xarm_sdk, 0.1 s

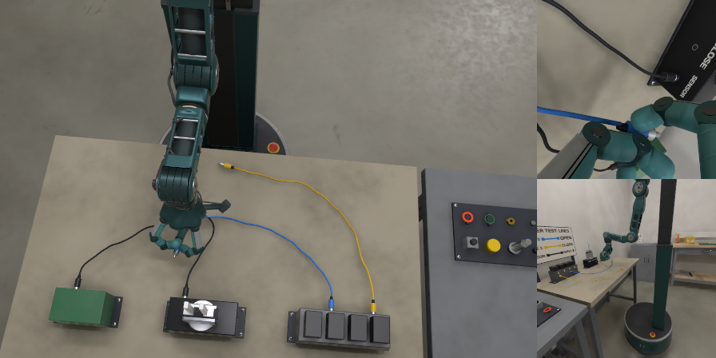R 487 -25 904, 55 -13 -83, 81 -18 57, 21, tips 0 29 105, 12 7 133, -11 7 133. Base. Camera 731 146 2020, -36 2 -93, -6 100 4
arm.set_servo_cartesian([486.7, -24.8, 904.4, 145.6, 0.3, 77.5])
arm.set_gripper_position(121)
arm.move_thumb(0.0, 29.4, 104.5)
arm.move_index(11.9, 6.9, 132.8)
arm.move_middle(-11.5, 6.6, 132.5)
base.move(0.0, 0.0, 0.0)

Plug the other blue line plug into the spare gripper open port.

arm.set_servo_cartesian([495.4, 23.3, 892.2, 147.3, -0.2, 82.1])
arm.set_gripper_position(37)
arm.move_index(-0.5, -0.5, 123.1)
arm.move_middle(0.8, -0.7, 122.7)
base.move(0.1, 0.0, 0.0)
